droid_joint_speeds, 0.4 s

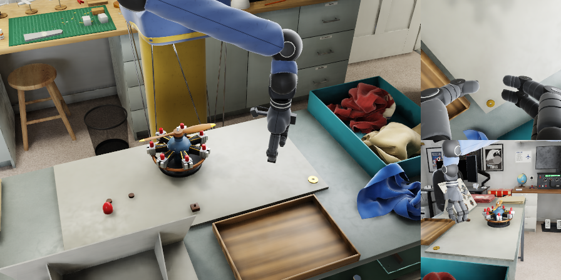R joints 101 9 -115 76 -70 18 15, 862 45 117, -5 2 -100, -79 61 5, 42, tips 0 -33 158, 15 31 160, -15 32 160. Torso joints 730. Base. Camera 1808 -508 1014, -74 26 -62, 35 94 -1

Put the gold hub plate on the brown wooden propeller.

[-0.21, -0.48, -0.03, -0.81, -0.03, 0.09, 0.24, 0.72, 0.000, 0.000, 0.000, 0.000, 0.000, 0.000, 0.000, 0.000, 0.000, 0.001, 0.000, 0.000, 0.000]
